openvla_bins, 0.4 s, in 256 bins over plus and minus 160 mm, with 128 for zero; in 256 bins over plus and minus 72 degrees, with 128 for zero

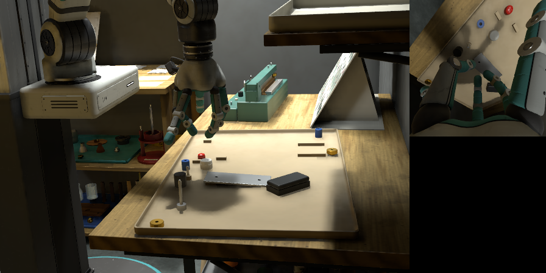R -4 -15 1183, 5 95 31, 96 3 -27, 23, tips 0 -20 147, 112 -36 130, 11 16 146, -11 16 147, -111 -36 131. Base. Camera 438, -6 -96 -29

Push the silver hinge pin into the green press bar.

102 165 49 128 127 127 38 128 128 128 128 128 128 128 128 128 128 128 128 128 128 128 128 128 128
